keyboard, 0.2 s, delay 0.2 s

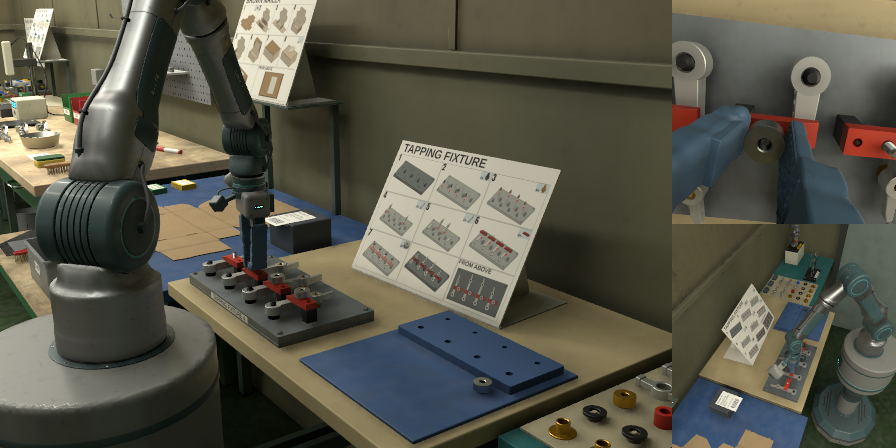R -178 494 1445, -1 100 -1, -38 1 92, 26. Base. Camera 560, -1 28 96, 100 3 0

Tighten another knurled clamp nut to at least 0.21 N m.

> d5 s2 e26 x26
